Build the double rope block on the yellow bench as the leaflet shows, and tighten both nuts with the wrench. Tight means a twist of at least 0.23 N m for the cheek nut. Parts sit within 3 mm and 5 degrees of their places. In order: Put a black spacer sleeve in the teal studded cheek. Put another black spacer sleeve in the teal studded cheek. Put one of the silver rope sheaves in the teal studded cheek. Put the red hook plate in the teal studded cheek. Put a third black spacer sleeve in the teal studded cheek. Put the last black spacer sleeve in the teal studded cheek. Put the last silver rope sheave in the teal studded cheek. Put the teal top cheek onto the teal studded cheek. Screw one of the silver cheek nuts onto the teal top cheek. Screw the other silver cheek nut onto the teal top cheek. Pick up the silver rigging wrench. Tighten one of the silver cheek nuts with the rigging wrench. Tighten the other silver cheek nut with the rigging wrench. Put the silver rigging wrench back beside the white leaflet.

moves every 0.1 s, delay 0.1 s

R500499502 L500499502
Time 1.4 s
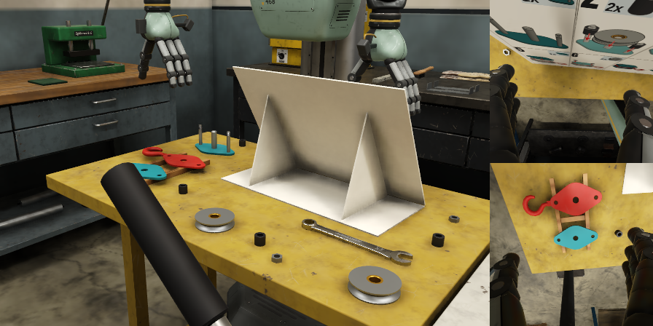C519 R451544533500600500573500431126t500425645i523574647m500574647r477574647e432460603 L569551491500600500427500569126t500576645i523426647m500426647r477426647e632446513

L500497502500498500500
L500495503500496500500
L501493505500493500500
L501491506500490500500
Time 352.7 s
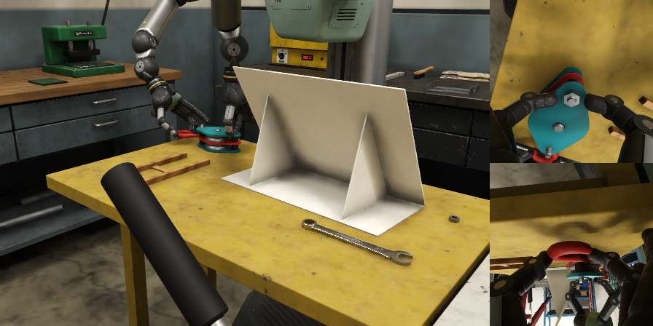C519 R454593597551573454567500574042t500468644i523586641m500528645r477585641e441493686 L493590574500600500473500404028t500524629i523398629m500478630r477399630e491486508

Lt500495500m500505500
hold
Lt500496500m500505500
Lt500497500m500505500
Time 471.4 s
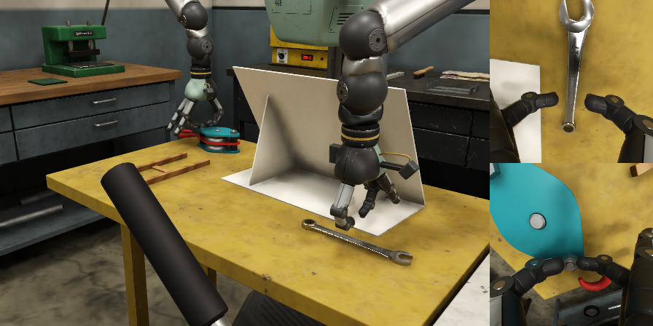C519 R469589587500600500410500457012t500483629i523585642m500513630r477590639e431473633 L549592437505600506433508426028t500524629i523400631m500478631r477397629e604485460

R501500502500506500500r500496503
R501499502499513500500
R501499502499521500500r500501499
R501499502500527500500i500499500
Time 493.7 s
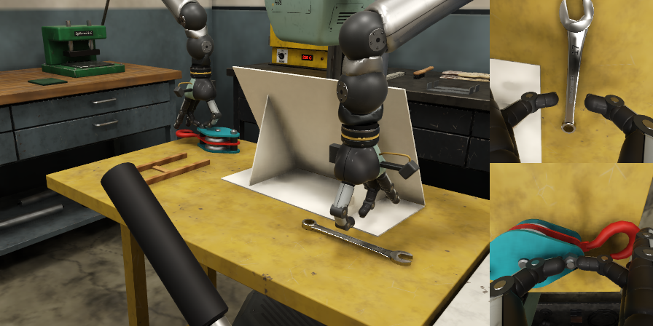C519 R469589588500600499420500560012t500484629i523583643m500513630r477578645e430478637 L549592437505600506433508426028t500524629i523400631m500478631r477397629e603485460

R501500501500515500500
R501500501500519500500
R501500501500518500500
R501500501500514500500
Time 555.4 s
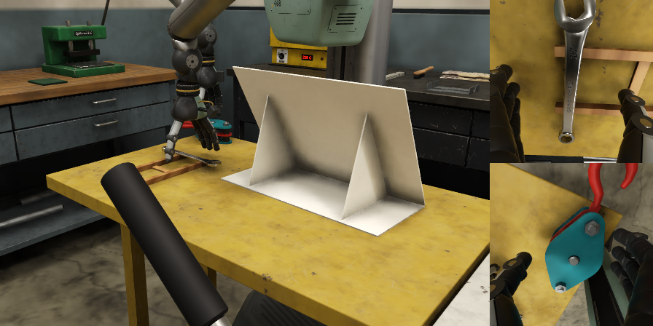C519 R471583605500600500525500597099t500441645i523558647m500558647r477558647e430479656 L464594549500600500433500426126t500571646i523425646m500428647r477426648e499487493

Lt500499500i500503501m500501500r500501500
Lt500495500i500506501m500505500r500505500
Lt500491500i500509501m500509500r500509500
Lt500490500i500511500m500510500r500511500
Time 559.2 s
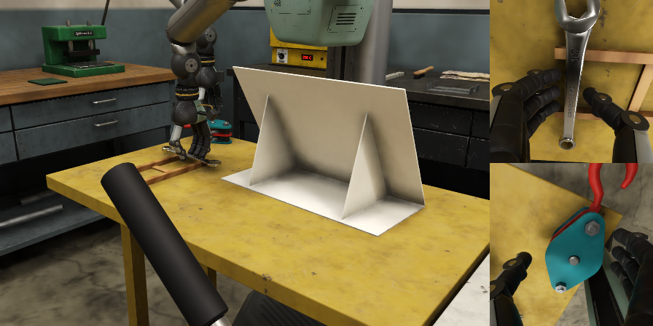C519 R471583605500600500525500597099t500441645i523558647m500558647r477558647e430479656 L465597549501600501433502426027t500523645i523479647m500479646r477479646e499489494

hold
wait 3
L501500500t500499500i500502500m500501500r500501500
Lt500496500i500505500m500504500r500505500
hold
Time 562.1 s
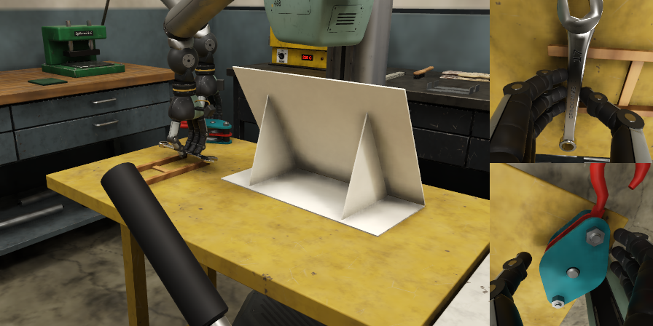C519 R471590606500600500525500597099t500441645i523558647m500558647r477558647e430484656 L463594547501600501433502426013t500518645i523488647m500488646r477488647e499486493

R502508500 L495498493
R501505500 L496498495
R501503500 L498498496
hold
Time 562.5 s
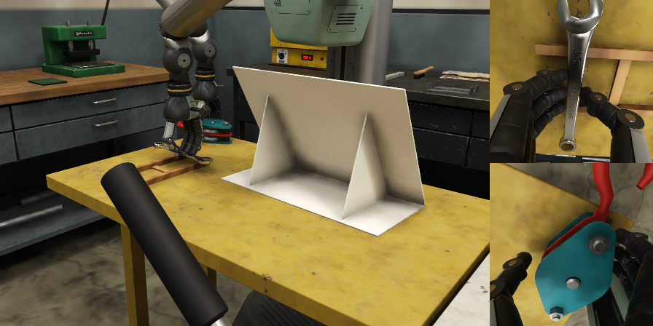C519 R471593606500600500525500597099t500441645i523558647m500558647r477558647e430487656 L460593544501600501433502426013t500518645i523488647m500488646r477488647e500486492

L500499499
L501499500
Li500510496
hold
hold
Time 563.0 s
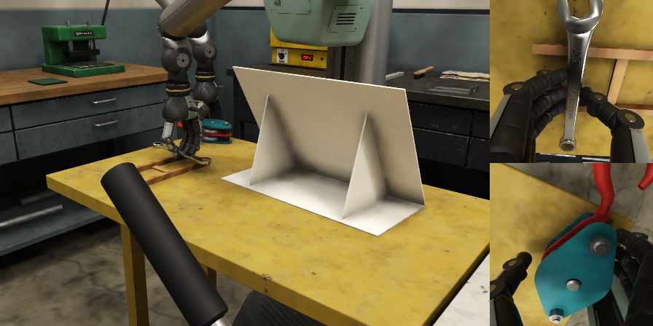C519 R471594606500600500525500597099t500441645i523558647m500558647r477558647e430487656 L460593544501600501433502426013t500518645i523488647m500488646r477488647e500486492

R501499497
R501499495
R501499494
R501499492
R501499490
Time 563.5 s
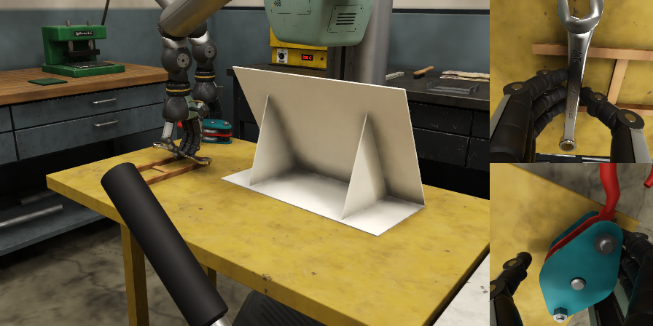C519 R471594604500600500525500597099t500441645i523558647m500558647r477558647e430487654 L460593544501600501433502426013t500518645i523488647m500488646r477488647e500486492

R501499488 Lt500492497m500505499r500505498
R501499486 Lt500509505i500496503m500497502r500496503
R500499484 L501500499t500507506i500498503m500501502r500498503
R500499483 Lt500505505i500499503m500503501r500500503
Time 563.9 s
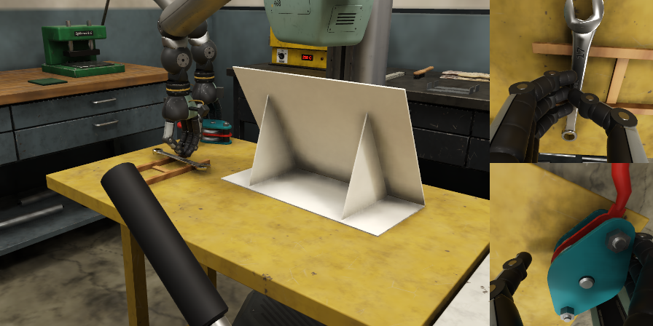C519 R471594601500600500525500597104t500440645i523562646m500563646r477563646e430488649 L460593544501600501433501426000t500506640i523496644m500492646r477496644e500486492

R502498482m500494501r500494501 Lt500500502i500502501m500504500
R502498483 Lt500496501m500504500
R502498483i500495501 Lt500495500
R501498484e501497484 Lt500498499m500501499r500501499
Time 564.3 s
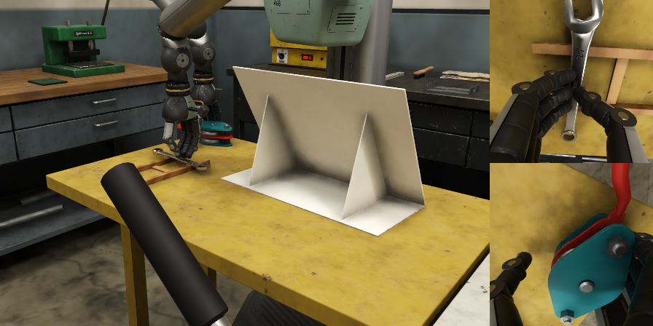C519 R471594595500600500524500597103t500441645i523562646m500562646r477562646e430488644 L460593544501600501433502426000t500510645i523495647m500494647r477495647e500486492

R501498483 Lt500493497i500504498m500505498r500504498e499496502
R500497483 Lt500488494i500507497m500509496r500507497
R500497483 Lt500485492i500508496m500511495r500508496
R501499485 Lt500487493m500510495
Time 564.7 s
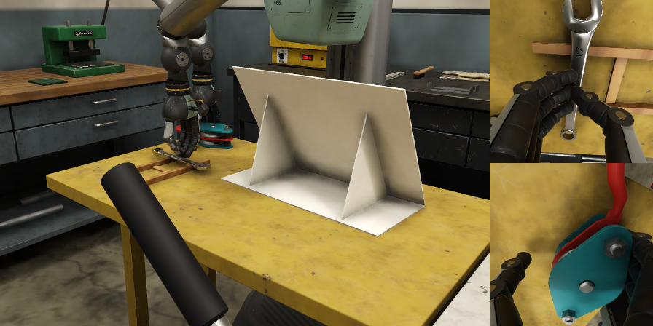C519 R470594589500600500525500597103t500440645i523561646m500561646r477562646e430486638 L459593544501600501433501426000t500506644i523499645m500494647r477499645e499484492

R501498484 Lr500503499
R501497485 Lt500495498i500501500
R501497487 Lm500514494
R501498490
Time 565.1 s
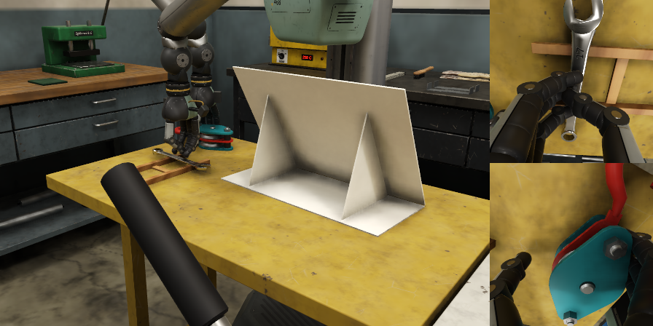C519 R470594584500600500525500597103t500440645i523561646m500561646r477562646e431487634 L460593544501600501433501426000t500497639i523504643m500490648r477504643e499485492

R500498491i500497500 Lt500498499i500499500r500499500
Lt500499500i500498501m500513495r500498501
hold
Lt500497499i500500501m500513494r500499500
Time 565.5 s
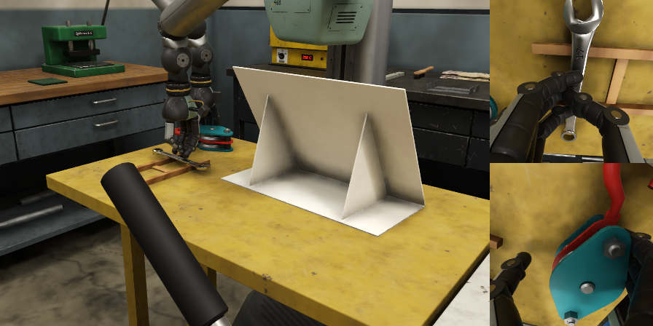C519 R470594582500600500525500597103t500440645i523560646m500561646r477562646e431487632 L460593544501600501433502426000t500498640i523503643m500491649r477504643e499485492

Lt500499500i500499500m500512495
R501499497 Lm500511495r500499500
Lm500512495
Lt500497499i500501500m500512494r500500501
Rm500498500 Lt500496498m500513494r500501500
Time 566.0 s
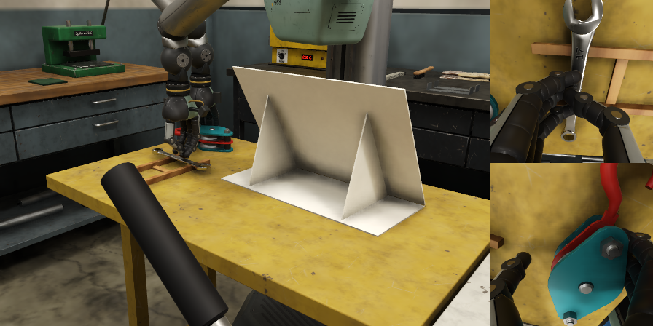C519 R470594582500600500525500597102t500440645i523559646m500560646r477561646e431487632 L460593544501600501433502426000t500499640i523502644m500491649r477502644e499485492

hold
Lt500499500i500499500m500512495r500500499
Lr500499500
Rr500497500 Li500499500
Lt500497499i500501500m500513494r500500501
Li500501500r500501500
Lt500498499i500501500m500512495r500501500
Lt500500501i500499500m500511495r500499500
R501499499500500501500
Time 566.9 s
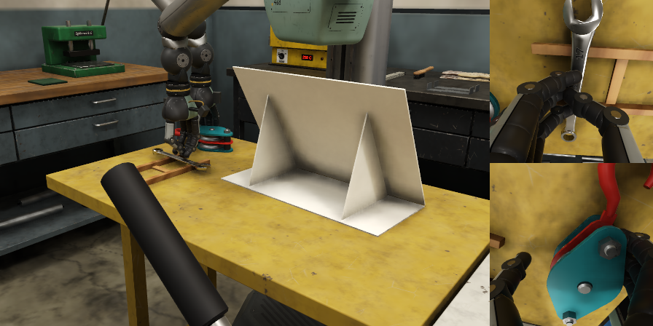C519 R470594582500600500525500597102t500440645i523559646m500560646r477561646e431487632 L460593544501600501433502426000t500498640i523503644m500491649r477503644e499485492

Lt500500501
Li500499501
hold
Li500499501m500510496
Lt500501500i500499500r500499501
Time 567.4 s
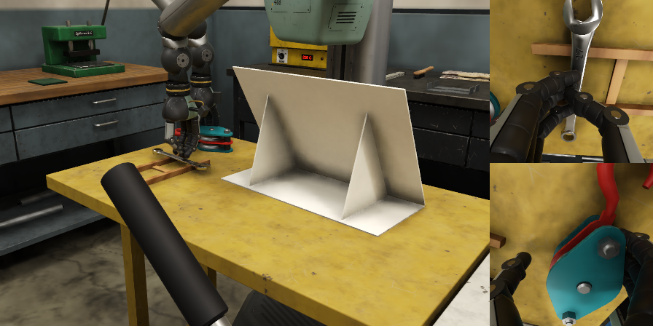C519 R470594581499600500525500597102t500440645i523558646m500560646r477560646e431487632 L460593544501600501433502426000t500500642i523501645m500491649r477501644e499485492

Li500499500
hold
Lt500497498i500501499m500511495r500501499
Lt500495498i500502499r500502499
Lt500494497i500503499m500512494r500503498
Lt500494497i500503499m500513494
Lt500497499i500501500m500512495r500501500
Lm500513494
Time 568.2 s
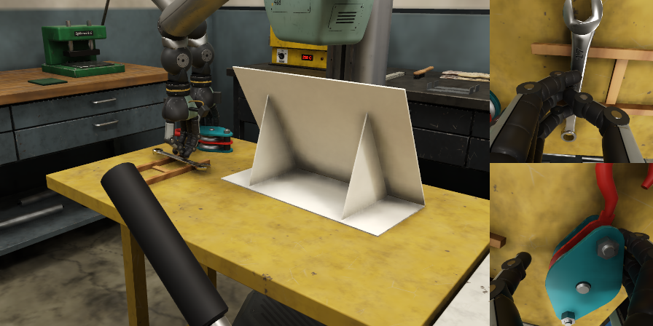C519 R470594581499600500525500597101t500440645i523558646m500559646r477560646e431487631 L460593544501600501433502426000t500498640i523503644m500491649r477503643e499485492

Li500499500m500512494r500499500
Lt500500501i500498501m500511495r500499501
Lt500499500r500499500
Lt500498499i500499500m500512495
Lt500500501i500499500m500511495r500499500
Lt500499500
Lt500497499i500501500m500512495r500501500
Lt500498499i500501500r500501500
hold
Lt500501500i500499500m500511495r500499500
hold
Lt500498500i500499500m500511495
Lt500494498i500502499m500513494r500502499
R501499501500501500500 Lt500494497
R500499503500503499500 Lt500502500i500496501m500507496r500496501
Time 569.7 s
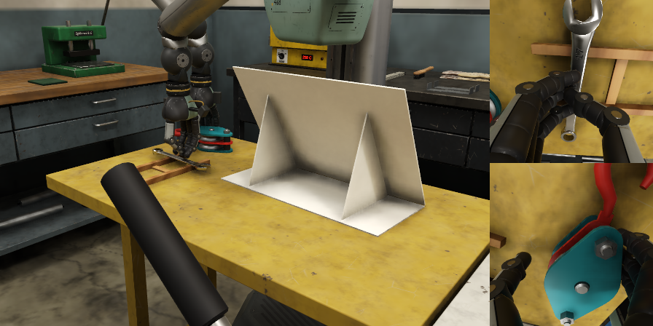C519 R470594581499600500525500597101t500440645i523558646m500559646r477559646e431487631 L460593544501600501433502426000t500499641i523501644m500491649r477501644e499485492

R498499506499506499500 Lt500516504i500484503m500495499r500484503
R497499510499510499500 Lt500520505i500481503m500491499r500481503
R496500513499513498500 Lt500521505i500484502m500491499r500484502
R494499514499513497500 Lt500517503i500487501m500490499r500487501
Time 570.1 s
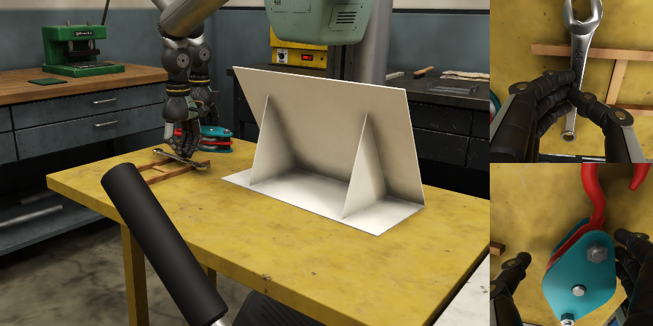C519 R469594584501600499534501594101t500440645i523558646m500559646r477558646e430487636 L460593543501600501433502426002t500507642i523491646m500488648r477491646e499485492

R493499515498512496500 Lt500511501
R491499515496510493500
R489499515494509491500
R488499514493507490500 Lt500501500
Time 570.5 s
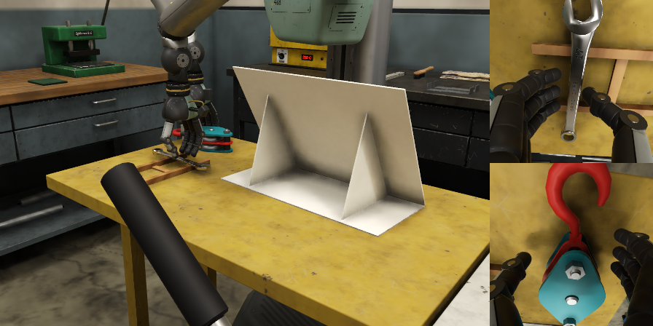C519 R465594590507600495551501586101t500440645i523558646m500559646r477558646e430488651 L460593543501600501433502426026t500523645i523479647m500479647r477479647e499485492

R488500513493504489500
R488500512493502489500
R488500511492502489500
R488499511492502489500
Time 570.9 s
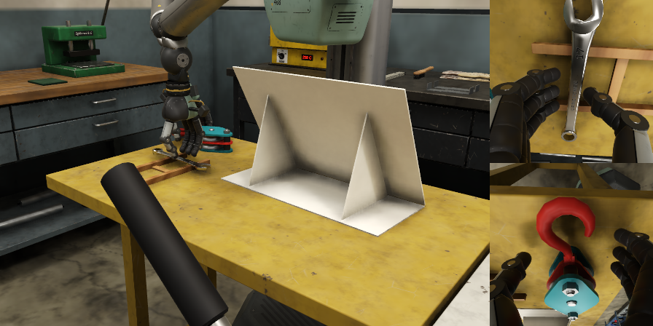C519 R460594596523596483557501582101t500440645i523558646m500559646r477558646e434489672 L460593544501600501433502426028t500524645i523478647m500478647r477478647e499485492

R487499513492502489500
R486500513492502489500
R486501513492501489500i500498500m500497500r500497500
R486501513492501489500t500504499i500494500m500494500r500494500
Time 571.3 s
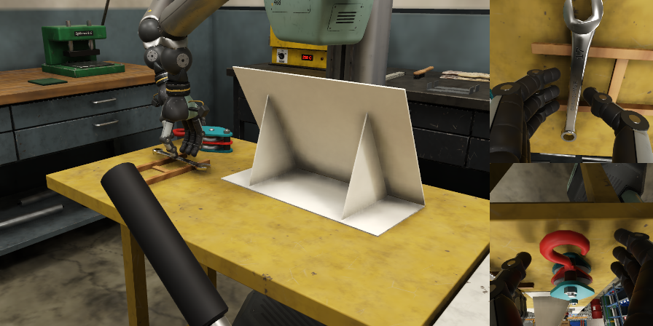C519 R454594601538588471560501580101t500440645i523558646m500559646r477558646e439490684 L460593544501600501433502426028t500524645i523478647m500478647r477478647e499485492

R486500512492501490500t500507499i500491500m500491500r500491500
R487501510494500492500t500510499i500489500m500489500r500489500
R490501509495500494500t500509500i500488500m500488500r500488500
R493500506497500496500t500508500i500488500m500488500r500488500
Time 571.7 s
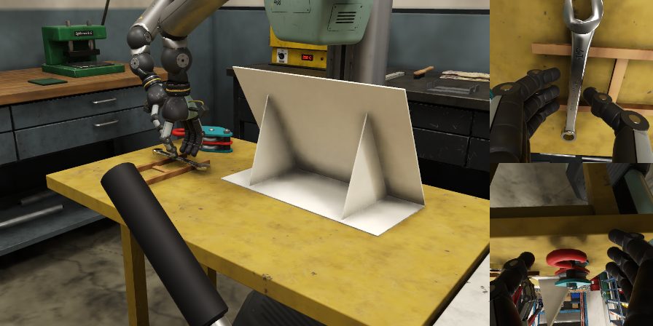C519 R448594606550577461561501580087t500446645i523550646m500550646r477550646e441492688 L460593544501600501433502426028t500524645i523478647m500478647r477478647e499485492

R496500504498500497500t500507500i500488500m500488500r500488500
R499499502t500507500i500488500m500488500r500488500
R500499500t500508500i500495500m500495500r500495500
Rt500509500i500495500m500495500r500495500
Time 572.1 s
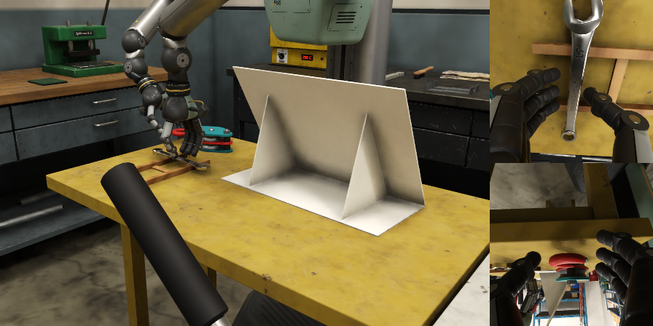C519 R445594608554573458561501580065t500454645i523536646m500536646r477536646e441492688 L460593544501600501433502426028t500524645i523478647m500478647r477478647e499485492

Rt500510500
Rt500501500i500499500m500499500r500499500
Rt500504500i500496500m500496500r500496500
Rt500502500i500499500m500499500r500499500
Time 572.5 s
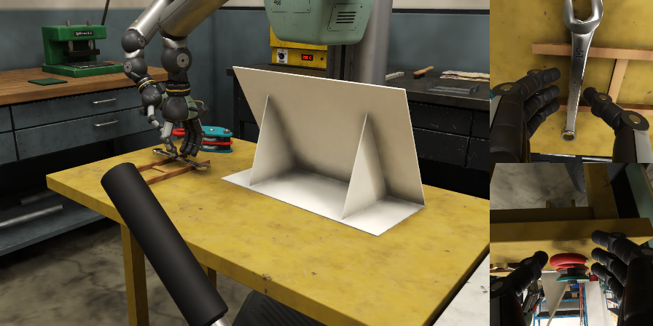C519 R445594608554573458561501580051t500462645i523531646m500531646r477531646e441492687 L460593544501600501433502426028t500524645i523478647m500478647r477478647e499485492

Rt500505500
Rt500506500i500499500m500499500r500499500
Rt500509500i500495500m500495500r500495500 L501501499
R501500499t500511500 L501503499501500499500
R501500498t500505500i500495500 L501504499
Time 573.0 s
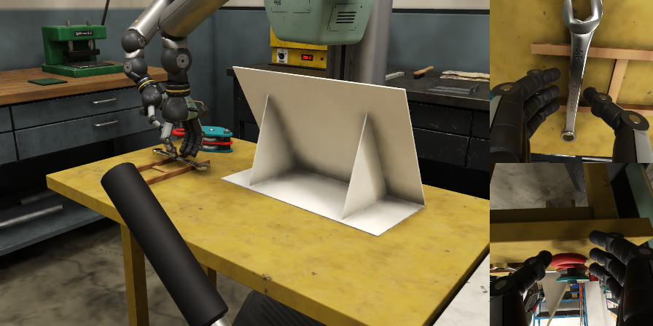C519 R445594608554573458561501579042t500469645i523528646m500529646r477528646e441492687 L460594543502600501433502426028t500524645i523478647m500478647r477478647e499485492

R501500497500499500500t500505500i500495500m500496500r500496500 L501504499500501500500
R501499497t500504500i500496500m500496500r500496500 L501503499500501500500
R501499498t500502500i500499500m500499500r500499500 L500503499
R501499498t500506499i500498500m500498500r500498500 L500503499501501500500
